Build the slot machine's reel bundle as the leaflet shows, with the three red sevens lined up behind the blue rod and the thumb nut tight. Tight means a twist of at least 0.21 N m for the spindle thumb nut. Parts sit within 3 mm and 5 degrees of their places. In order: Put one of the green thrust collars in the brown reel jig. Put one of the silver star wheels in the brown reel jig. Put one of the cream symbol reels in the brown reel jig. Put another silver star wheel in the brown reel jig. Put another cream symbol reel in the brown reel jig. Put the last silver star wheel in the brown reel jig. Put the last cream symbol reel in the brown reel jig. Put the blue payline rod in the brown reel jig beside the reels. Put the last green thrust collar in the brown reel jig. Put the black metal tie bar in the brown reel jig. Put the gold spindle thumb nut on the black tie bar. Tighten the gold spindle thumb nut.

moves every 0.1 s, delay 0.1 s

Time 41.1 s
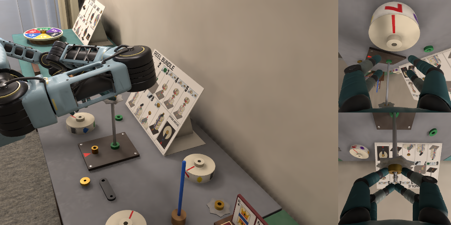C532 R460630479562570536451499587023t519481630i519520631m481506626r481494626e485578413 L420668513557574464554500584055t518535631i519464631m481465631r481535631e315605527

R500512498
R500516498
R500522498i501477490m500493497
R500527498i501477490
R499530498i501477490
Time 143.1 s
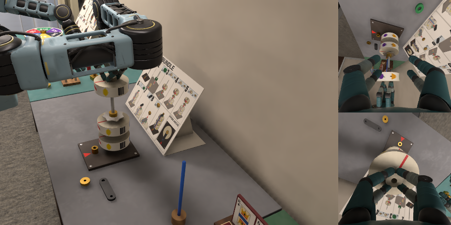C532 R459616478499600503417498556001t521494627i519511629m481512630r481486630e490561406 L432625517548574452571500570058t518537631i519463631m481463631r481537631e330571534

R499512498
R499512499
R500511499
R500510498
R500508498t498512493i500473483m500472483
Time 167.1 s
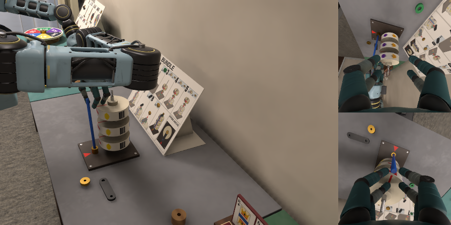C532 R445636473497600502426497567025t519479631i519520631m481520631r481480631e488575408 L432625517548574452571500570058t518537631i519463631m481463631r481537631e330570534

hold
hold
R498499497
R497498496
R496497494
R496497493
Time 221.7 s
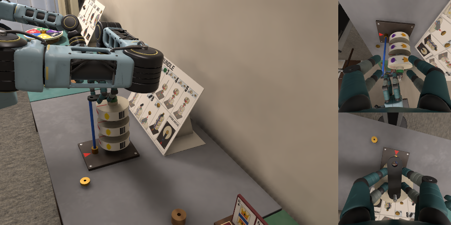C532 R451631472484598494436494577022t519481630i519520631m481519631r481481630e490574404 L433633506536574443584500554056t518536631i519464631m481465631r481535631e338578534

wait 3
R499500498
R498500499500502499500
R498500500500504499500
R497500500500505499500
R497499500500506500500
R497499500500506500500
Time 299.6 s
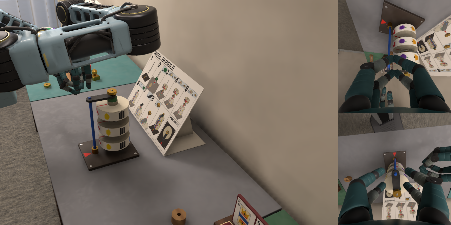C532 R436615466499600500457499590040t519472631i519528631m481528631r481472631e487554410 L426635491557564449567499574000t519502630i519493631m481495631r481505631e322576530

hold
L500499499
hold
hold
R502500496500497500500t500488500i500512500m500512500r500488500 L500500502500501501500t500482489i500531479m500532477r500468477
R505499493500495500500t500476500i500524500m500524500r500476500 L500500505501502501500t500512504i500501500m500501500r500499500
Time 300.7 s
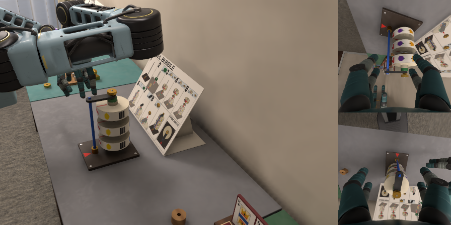C532 R439615460499600500440499580112t519435632i519565631m481564632r481436632e491554401 L425635496553566447571500571099t519559633i519444634m481443634r481556634e323576531

R521500475500479500500 L500500508502503501500m500494498
R522501474499479500500 L500500508501503501500
R523502474499478499500 L500501508501503501500
R523503476499478499500 L500501507501503502500
R523505477500478500500 L501501508502503502500
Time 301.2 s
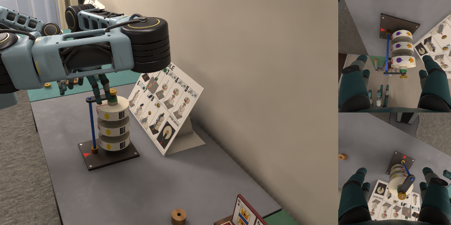C532 R448615449499600500417499556112t519434631i519566631m481566631r481435631e494556386 L425636500550568446574499567112t519566631i519435631m481434631r481565631e324577531

R522506479499478500500 L500501508502503501500
R521507480499478500500 L500501508502503501500
R521507481500478499500 L500501508501503501500e507498503
R521508482500478499500 L500501509501503501500
R522508482500479499500 L500501509501503501500
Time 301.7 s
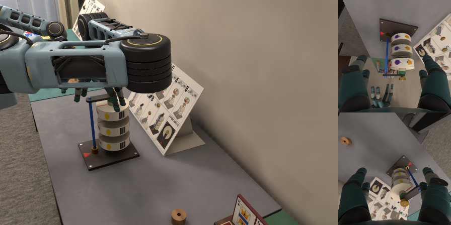C532 R459618440499600500403499523112t519434631i519566631m481566631r481435631e494559371 L426637504545570445577500563112t519566631i519435631m481434631r481565631e327577532

R523508482500479499500 L500501509502503501500
R522508482500479500500 L500501508502503501500
R522508483500479500500 L500500509502503501500
R520507484499481499500 L500501508501503502500
R517506486499483499500 L500501509501503502500
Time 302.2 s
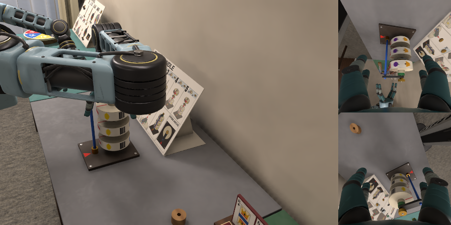C532 R468622433499600500400499494112t519434631i519566631m481566631r481435631e491562359 L426637508542572445580499560112t519566631i519435631m481434631r481565631e329577533

R513505489500487499500 L499501509501503501500
R509504491500490500500 L499500508502503501500
L499500505
hold
hold
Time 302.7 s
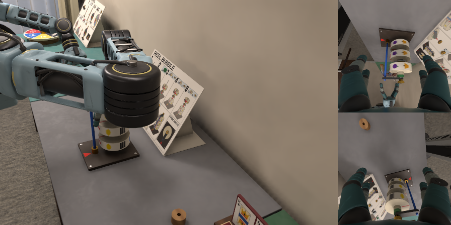C532 R472624429499600499402499478112t519434631i519566631m481566631r481435631e490563354 L426638511538574444582500557112t519566631i519435631m481434631r481565631e331577533

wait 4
R499499500 L499500500
hold
hold
hold
R499500499
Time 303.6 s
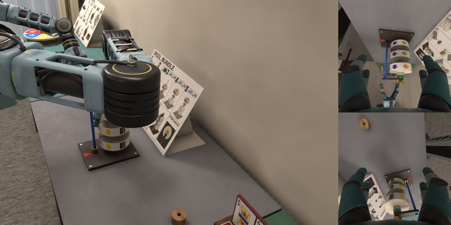C532 R472623429499600499402499478112t519434631i519566631m481566631r481435631e490563355 L426638512538574444582500557112t519566631i519435631m481434631r481565631e331577533

hold
hold
hold
hold
hold
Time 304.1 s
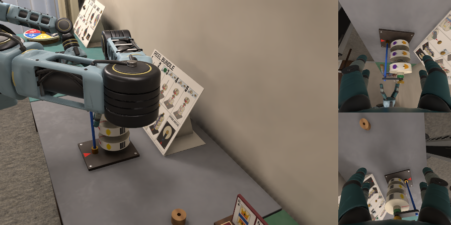C532 R472624429499600499402499478112t519434631i519566631m481566631r481435631e490563355 L426638512538574444582500557112t519566631i519435631m481434631r481565631e331577533

done
